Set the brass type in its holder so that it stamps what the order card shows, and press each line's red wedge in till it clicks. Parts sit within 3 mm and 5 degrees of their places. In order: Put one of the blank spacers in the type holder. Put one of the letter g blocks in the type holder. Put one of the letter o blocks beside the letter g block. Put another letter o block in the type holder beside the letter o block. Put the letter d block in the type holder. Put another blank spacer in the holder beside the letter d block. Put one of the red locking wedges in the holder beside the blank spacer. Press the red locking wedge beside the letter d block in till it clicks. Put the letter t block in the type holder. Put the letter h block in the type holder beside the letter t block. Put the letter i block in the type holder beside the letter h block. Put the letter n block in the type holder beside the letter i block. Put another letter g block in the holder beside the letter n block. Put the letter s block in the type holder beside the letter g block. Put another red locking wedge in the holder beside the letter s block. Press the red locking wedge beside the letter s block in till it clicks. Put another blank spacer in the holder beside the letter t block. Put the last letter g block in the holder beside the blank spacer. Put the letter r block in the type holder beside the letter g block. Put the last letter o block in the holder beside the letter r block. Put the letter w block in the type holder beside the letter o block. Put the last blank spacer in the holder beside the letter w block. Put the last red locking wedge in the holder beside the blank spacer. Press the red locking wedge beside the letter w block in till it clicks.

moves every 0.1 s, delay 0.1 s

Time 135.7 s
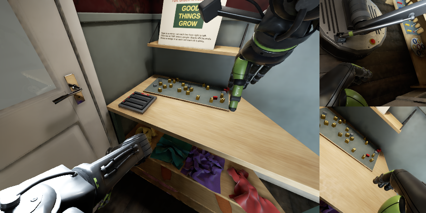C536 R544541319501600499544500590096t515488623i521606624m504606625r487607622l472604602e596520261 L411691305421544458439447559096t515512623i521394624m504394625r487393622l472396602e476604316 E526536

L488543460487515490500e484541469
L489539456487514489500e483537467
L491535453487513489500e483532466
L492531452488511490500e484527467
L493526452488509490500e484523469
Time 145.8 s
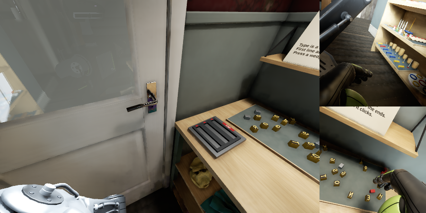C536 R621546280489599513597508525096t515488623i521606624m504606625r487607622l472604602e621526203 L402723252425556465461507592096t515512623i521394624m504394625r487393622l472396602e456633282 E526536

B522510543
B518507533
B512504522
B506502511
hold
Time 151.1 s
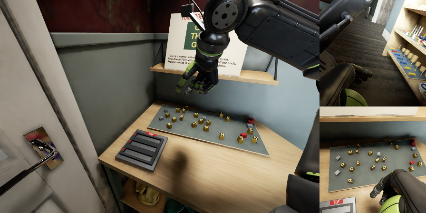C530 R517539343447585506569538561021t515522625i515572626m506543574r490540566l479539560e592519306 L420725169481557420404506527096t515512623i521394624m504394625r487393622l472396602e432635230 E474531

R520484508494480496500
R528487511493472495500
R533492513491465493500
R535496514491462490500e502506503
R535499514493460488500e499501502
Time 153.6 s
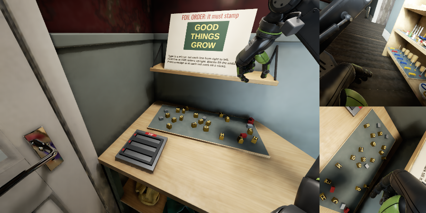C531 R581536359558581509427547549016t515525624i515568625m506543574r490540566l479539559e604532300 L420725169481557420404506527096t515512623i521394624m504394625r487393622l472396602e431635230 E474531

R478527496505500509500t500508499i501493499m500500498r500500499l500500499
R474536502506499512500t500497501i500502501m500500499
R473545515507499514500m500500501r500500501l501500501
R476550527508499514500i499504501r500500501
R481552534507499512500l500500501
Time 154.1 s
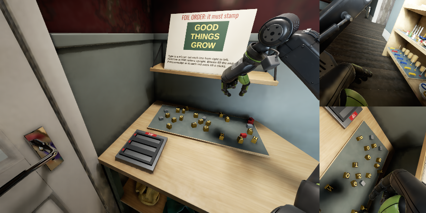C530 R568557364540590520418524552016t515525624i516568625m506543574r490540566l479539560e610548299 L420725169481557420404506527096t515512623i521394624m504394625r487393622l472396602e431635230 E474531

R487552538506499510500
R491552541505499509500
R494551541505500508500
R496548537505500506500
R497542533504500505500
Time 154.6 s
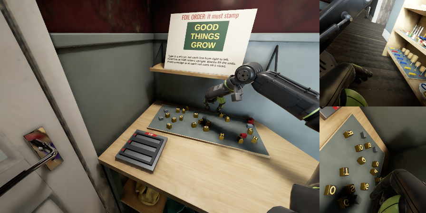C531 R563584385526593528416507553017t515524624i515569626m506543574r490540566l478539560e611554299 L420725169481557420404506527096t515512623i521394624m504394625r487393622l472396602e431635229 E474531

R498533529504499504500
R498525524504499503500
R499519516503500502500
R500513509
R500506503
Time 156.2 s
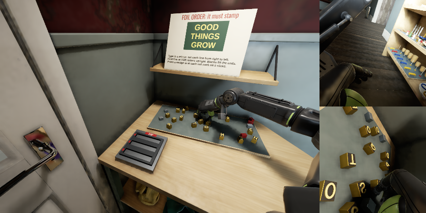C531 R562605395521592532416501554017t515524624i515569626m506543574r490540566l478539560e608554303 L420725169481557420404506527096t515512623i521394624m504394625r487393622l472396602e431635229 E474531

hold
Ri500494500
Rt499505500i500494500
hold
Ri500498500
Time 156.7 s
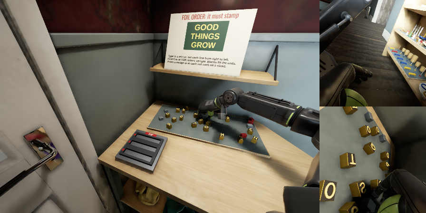C531 R562605395521592532416501554007t515531625i515561626m506543574r490540566l478539560e608554303 L420725169481557420404506527096t515512623i521394624m504394625r487393622l472396602e431635229 E474531

Rt501512496i502487495m500500499r500500499l501500499
Rt503522491i504477490m500500497r500500497l501500497
Rt503520492i504479491
Ri504481493m500500497r500500497l501500497
Rt503522492i504479491m500500497r500500497l501500497
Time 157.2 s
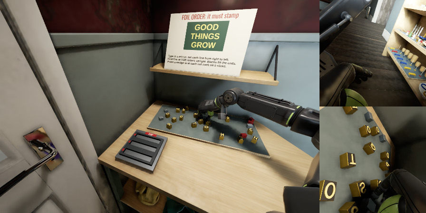C531 R562605395521592532416501554004t515532624i517559625m506544571r490540563l479539557e608554303 L420725168481557420404506527096t515512623i521394624m504394625r487393622l472396602e431635229 E474531

Rt503523491i503477490m500500497
Rt503523492m500500497r500500497l500500498
R499497499t503522492m500500497r500501497l500500498
R499490500
R497481499t504520493i500478491m500500497r500501497l500501498
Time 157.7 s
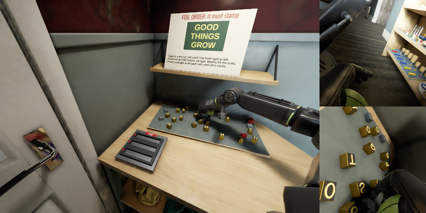C531 R562603395521592532416501554004t514533624i519559626m506544566r490540559l479539553e608554303 L420725168481557420404506527096t515512623i521394624m504394625r487393622l472396602e431635229 E474531

R489475494t505519493i500479491m500500497
R479473486500498500500t506519494i502480492r500501498
R468477478500497500500t504518494i503482493m500501498l500501499
R460483473500497500500r500501499
R456489470500497500500t501517494m500501499r499501499l500501499
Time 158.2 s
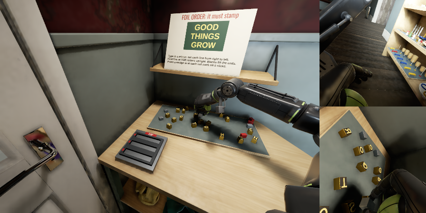C531 R549592387520592533414500551005t517533624i515560625m507544563r490542556l478541551e608552303 L420725169481557420404506527096t515512623i521394624m504394625r487393622l472396602e431635229 E474531

R454493469500496500500i503483494r499502499
R454498469500496500500i503482493l500501500
R454500470499496500500e490487510
R454500471499496500500
R454498471500496500500
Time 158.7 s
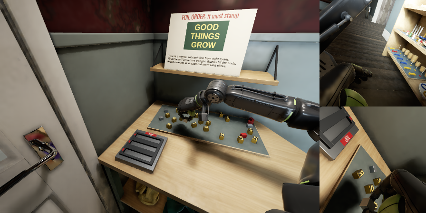C531 R525590371518592534410501545005t517533624i516560625m507545563r490543556l478542551e604547308 L420724169481557420404506527096t515512623i521394624m504394625r487393622l472396602e431635230 E474531

R454500470500496500500
R455501470500496500500
R458502471500496501500e475483517
R461504474500497501500
R467506478500498500500
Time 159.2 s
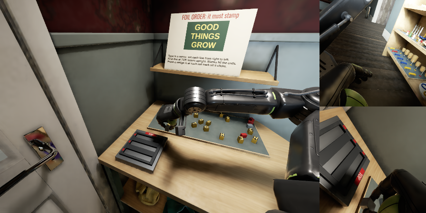C531 R502592356515592536408500539005t517533624i516560625m507545563r490543556l478542551e592539317 L420725169481557420404506527096t515512623i521394624m504394625r487393622l472396602e431635229 E474531

R474508482499498500500
R483508488
R490507493500499501500
R495505496
R498501498500499500500
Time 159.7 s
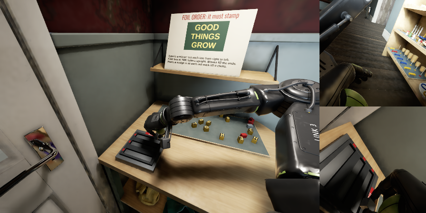C531 R493596350514592535407500537005t517533624i516560625m507545563r490543556l478542551e585537322 L420725169481557420404506527096t515512623i521394624m504394625r487393622l472396602e431635229 E474531

hold
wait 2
Rt500518494i503481493
R500499500
R501499500
hold
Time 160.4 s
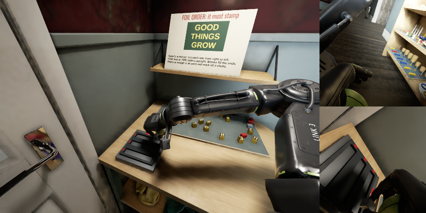C531 R493596350514593535407500536005t516533624i516560626m507545562r490543556l478542551e585538322 L420725169481557420404506527096t515512623i521394624m504394625r487393622l472396602e431635229 E474531

hold
Rt501517495i503482493
hold
R500503501
R501510502t501516495i503483494
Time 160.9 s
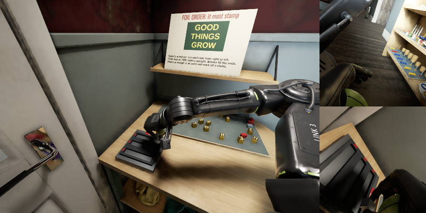C531 R494596350514592535407500536005t516532624i516560625m507545562r490543556l478542551e585538322 L420725169481557420404506527096t515512623i521394624m504394625r487393622l472396602e431635229 E474531

R501513502t501515495i503484494
R500510501
R500507500t501514496
R501505499i502485495
R502502499
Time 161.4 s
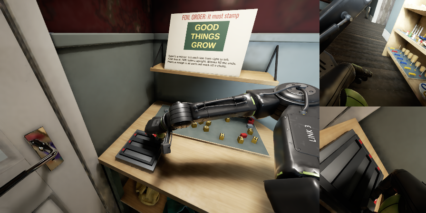C531 R494602351514592535407500536005t516532624i516560625m507545562r490543556l478542551e585540322 L420725169481557420404506527096t515512623i521394624m504394625r487393622l472396602e431635229 E474531

R502501499
R502501499
Rt501513496i502486495
R501500499
Rt502512496i502487495
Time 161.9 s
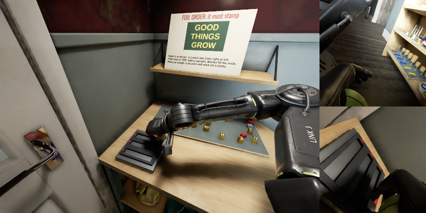C531 R495602351514593535407500536005t515532624i515560626m507545562r490543556l478542551e586541322 L420725169481557420404506527096t515512623i521394624m504394625r487393622l472396602e431635229 E474531

hold
hold
Rt502516495i503482494
Rt501508498i501491498
R500498500t500499500i500499500
Rt500497500i500502500
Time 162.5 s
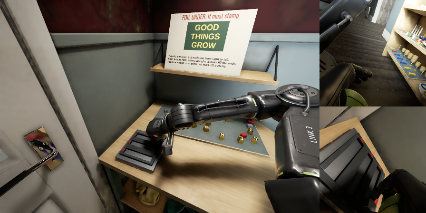C531 R495602350514593535407501536006t515532624i515561626m507545562r490543556l478542551e586541322 L420725169481557420404506527096t515512623i521394624m504394625r487393622l472396602e431635229 E474531

R500497500t500496500i500504499
R500492500t500490500i500511499m500500502r500499502l500499501e501494498
R500483500m500497504r501496504l501498505e501490496
R507479504499507501500t500494500m500499507r500499505l500499503
R519482510497519501500i500502500m500500506r500499503l501498506
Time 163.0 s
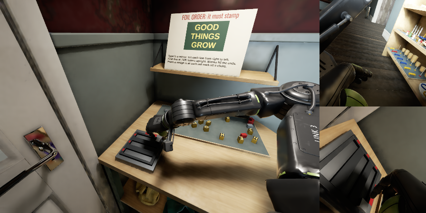C531 R497596351515593534408500539021t515522624i515572625m507543567r490540560l478540554e587538320 L420725169481557420404506527096t515512623i521394624m504394625r487393622l472396602e432635230 E474531

R531487517496529502500m500500506r500501504
R539492521495535504500i500499500m500500505
R542495523495538505500r500501503l500500502e513503491
R544497524496540505500r500500502e511501492
R544498524497540505500
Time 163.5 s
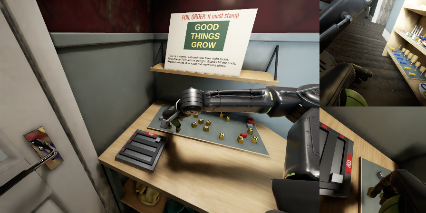C531 R517592362523597513450500586021t515521624i515572625m507543574r490542564l478539559e594539316 L420725169481557420404506527096t515512623i521394624m504394625r487393622l472396602e431635230 E474531

R543498524498540506500r500499501
R544499523499540506500r500499501
R545499522500540506500
R545499522501540507500e503501497
R544499522502540506500r500500501
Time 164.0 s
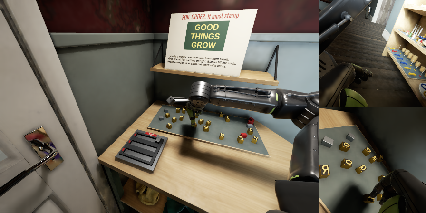C531 R541592373513599497522500598021t515521624i515572625m507543574r490540566l478539559e598542313 L420725169481557420404506527096t515512623i521394624m504394625r487393622l472396602e431635230 E474531

R542500521502537505500
R538502519503534505500
R532503516503529504500
R526505513503524502500
R520508509503518501500
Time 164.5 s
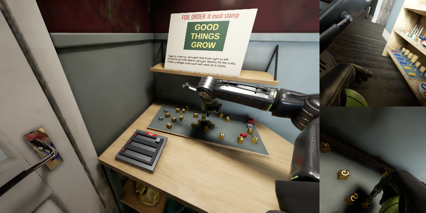C531 R560594383501600497572501569021t515521624i515572625m507543574r490540566l478539559e597544314 L420725168481556420404506527096t515512623i521394624m504394625r487393622l472396602e431635229 E474531

R513509506502512501500
R507507503501507500500
R502502501
R500500499
R499499499500500500500
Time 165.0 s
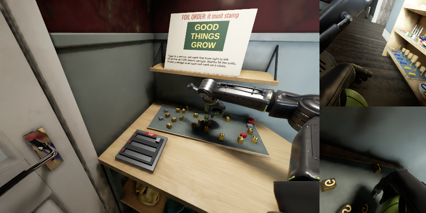C531 R564597385500600499580501560021t515521624i515572625m507543574r490540566l478539559e597545314 L420725169481557420404506527096t515512623i521394624m504394625r487393622l472396602e431635229 E474531

hold
R499503499
R499511498
R500514498
R500512498
R499507498e501500499
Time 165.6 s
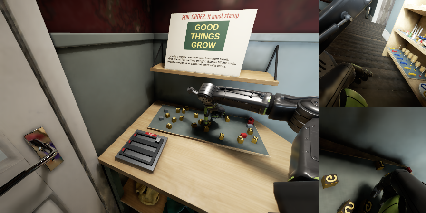C531 R564603384500600499580501560021t515521624i515572625m507543574r490540566l478539559e597547314 L420725168481556420404506527096t515512623i521394624m504394625r487393622l472396602e431635229 E474531

Re500496499
hold
R499499500
hold
Rt500510500i500490500
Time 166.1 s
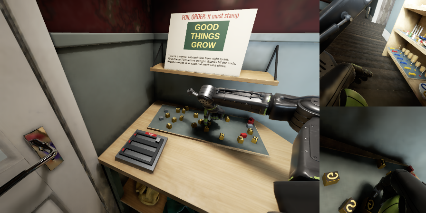C531 R564603384500600499580501560021t515521624i515572625m507543574r490540566l478539559e597546314 L420725169481557420404506527096t515512623i521394624m504394625r487393622l472396602e431635230 E474531

Rt501508499i501493499r500500499l501500500
Rt500503500i500498500r500500499
Rt500500501i499501500r499500500
Rt501512497i501487497m500500499r500500499l500500499
Rt503527490i504473490m500500497r500500497l500500497
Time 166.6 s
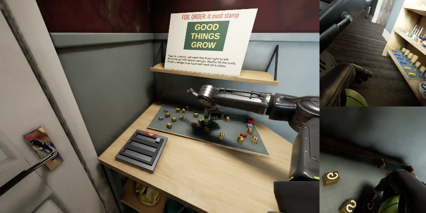C531 R564603384500600499580501560010t515529624i515565625m507543574r490540566l479539559e597546314 L420725169481557420404506527096t515512623i521394624m504394625r487393622l472396602e431635230 E474531

Rt504535484i506466484
Rm500500497r500500497
Ri507466484m500500497r500500497l501501498
Rt504532486m500500497l501501498
Rt503530487i505468485m500500497r500500497l501501498
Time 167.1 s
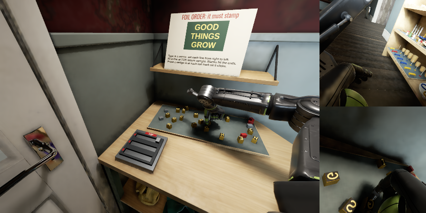C531 R564603384500600499580501560007t515531624i515564625m507544569r490540561l479540555e597546314 L420725168481557420404506527096t515512623i521394624m504394625r487393622l472396602e431635230 E474531

Rt503528488i506471487m500500497r500500497l500500498
Rt503525490i505474489m500500497l500500498
Rt502522492i504477491m500500497r500501497l500500498
Rt502520493i504478492m500500497l500501498
R499498499t502519494i504480493m500501498
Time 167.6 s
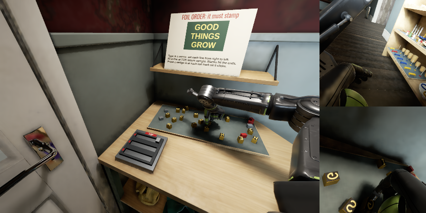C531 R564603384500600499580501560008t515531624i515564625m507544564r490541557l479540552e597546314 L420725168481557420404506527096t515512623i521394624m504394625r487393622l472396602e431635230 E474531

Rt502518494r500501499l500501499
Rr499502499
R499499499t502520493i502479492
Rt502523491i502476490
R499497499t503525490i503474489
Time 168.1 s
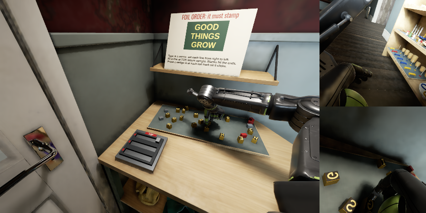C531 R564603384500600499580501560009t515530624i515563625m507545563r490543556l478542551e597546314 L420725168481557420404506527096t515512623i521394624m504394625r487393622l472396602e431635230 E474531

R499490500i505475490
R498481499t503525491
R489476496500498500500t504527489i498471486
R477475492500495500500t510530486i494469483
R464479486500492500500t514531486i495467482
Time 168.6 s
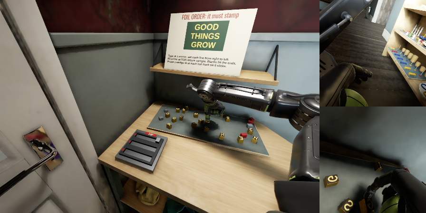C531 R559595383500600499578501562006t508532623i520562625m507545563r490543556l478542551e596543314 L420725168481557420404506527096t515512623i521394624m504394625r487393622l472396602e431635230 E474531

R456484482500490500500t515531486i501468483
R453490480500490500500t512529488i503473488e484487509
R452495479500490500500t506525490i503478491e482486510
R450497479500489500500t501522493i502481493e479489512
R449498479500489500500t499519493i501482493e475489513
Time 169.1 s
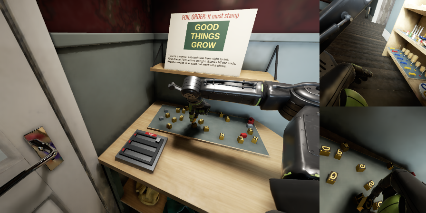C531 R535590372500600500565500576009t521530624i516562625m507545563r490543556l478542551e588537320 L420725169481557420404506527096t515512623i521394624m504394625r487393622l472396602e431635229 E474531

R449500479499489500500t498518494i502483494e472488513
R450500479500489500500t498517495i503485495e470489513
R450500479500489500500t498518494i503482494e468490512
R451499479500489501500t499521493i504480493e467490510
R455500480499490501500t499523492i503478492
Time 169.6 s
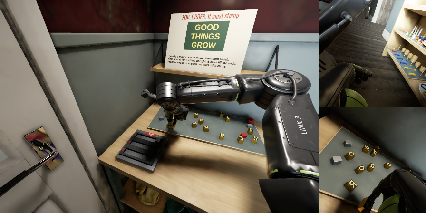C531 R508590361501600500548500588009t519530624i516563625m507545563r490543556l478542551e571531326 L420725168481557420404506527096t515512623i521394624m504394625r487393622l472396602e432635230 E474531

R461501481500491500500
R468503485500493500500i504477491
R475504489500494501500
R482505493500495501500t500521493i504478492
R488505496500497500500
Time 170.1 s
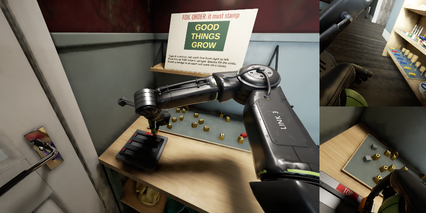C531 R492593354501600500536500593008t516531624i519563626m507545563r490543556l478542551e558531330 L421725169481557420404507527096t515512623i521394624m504394625r487393622l472396602e432635230 E474531

R494503498t503523492i501475489
R498501499i502476490
Rt503521493i502477491
R501499499t503522493
R501500499
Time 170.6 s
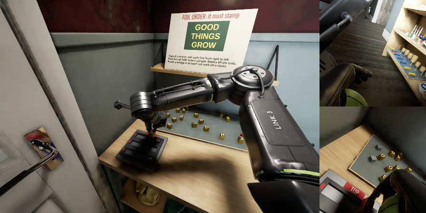C531 R490594354501600499536500593009t517530624i516563625m507545563r490543556l478542551e557531330 L421725169481557420404507527096t515512623i521394624m504394625r487393622l472396602e432635230 E474531

R501505498500501500500t502521493i503479492
R502511497500502500500t502520493e498502501
R502513497t502519494i503480493e499502501
R502510498i503481493
R502507499t501519494
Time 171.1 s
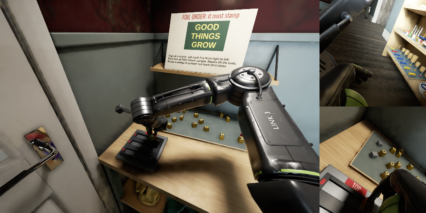C531 R491599353501600499537500593009t517530624i515563625m507545563r490543556l478542551e556532331 L421725168481556420404507527096t515512623i521394624m504394625r487393622l472396602e432635230 E474531

R503506499
R503504498t501518494
R503503498
R501501498t501519494
R501501499i504480493
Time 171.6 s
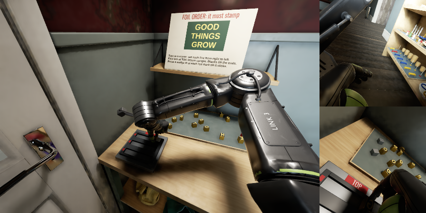C531 R492601353501600500537500593009t516530624i515563625m507545563r490543556l478542551e557533331 L421725168481557420404507527096t515512623i521394624m504394625r487393622l472396602e432635230 E474531

hold
hold
R500499499
hold
R500499499t501520493i502478491
hold
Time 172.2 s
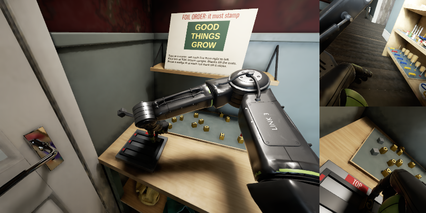C531 R492602353501600499537500593009t516530624i517563625m507545563r490543556l478542551e557534331 L421725168481557420404507527096t515512623i521394624m504394625r487393622l472396602e432635230 E474531

Rt501511497i501489496
R500498499t501500500i501500500
Rt500498500i501502500
R500497499t500496500i501504500
R501492500t499493500i500506500m500499503r500499502l500499501
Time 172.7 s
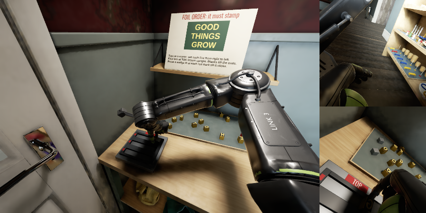C531 R492601352501600499537500593013t517528624i517566625m507545563r490543556l478542551e557533331 L421725169481557420404507527096t515512623i521394624m504394625r487393622l472396602e432635230 E474531

R502483500i499507500m500500506r501497503l501497503
R511480503500505501500t499496500i498504500m500498507r500498506l501498505
R527482507501514502500i498501500m499500506r500499504
R542486512502522504500m499500505l500500502e530498492
R554491515503527504500r500500502l500500502e536500489
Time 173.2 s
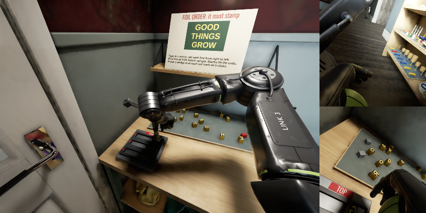C531 R503593356497600501554501584021t516522624i515572625m506543572r490540562l479539556e566532328 L421725169481557420404507527096t515512623i521394624m504394625r487393622l472396602e432635230 E474531

R559494517503530504500m500500502r500500502
R559497517504532503500r500500502
R558500517504532502500m500500501r500500502l501500502
R557501518505532502500r500500502
R555503517505530502500r500500502e524510489
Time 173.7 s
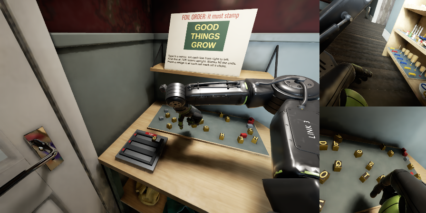C531 R534592366494599511591501541021t515522624i515572625m506543574r490540565l479539558e584537322 L420725169481557420404506527096t515512623i521394624m504394625r487393622l472396602e431635230 E474531

R550504514504526501500l500500501
R541505512504522500500
R533506510503519499500
R524507508503514499500
R515508505502509500500
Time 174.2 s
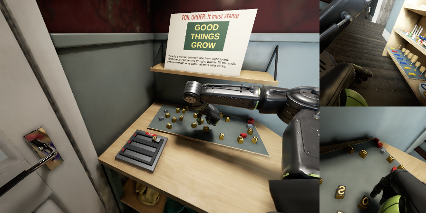C531 R555596372499598519600501503021t515522624i515572625m506543574r490540566l479539559e591542318 L420725168481556420404506527096t515512623i521394624m504394625r487393622l472396602e431635229 E474531

R508506503501505500500
hold
R499500499
hold
hold
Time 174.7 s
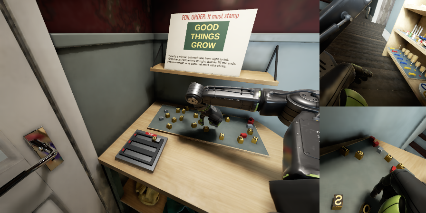C531 R558598373500598520600501499021t515522624i515572625m506543574r490540566l479539559e592543318 L420725169481557420404506527096t515512623i521394624m504394625r487393622l472396602e431635229 E474531

R498506500500501500500
R498513499500502500500
R498514499500502500500
R498510499
R499505499
